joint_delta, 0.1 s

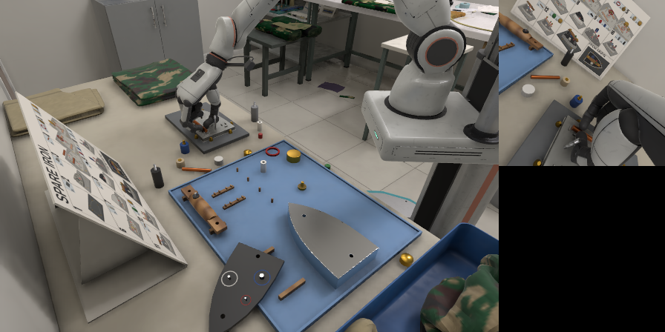R joints 4 33 101 49 35 -101, 695 63 31, 0 0 -100, 76 64 0, 0, tips 24 53 154, 26 78 156, 9 64 92, -14 59 82, -31 59 74. Torso joints 466. Base. Camera 475 902 551, 7 -79 -61, -100 -8 -2

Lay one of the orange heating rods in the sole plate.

R500500500500499500500t500498500i500502500m500500500r500499500l500500500
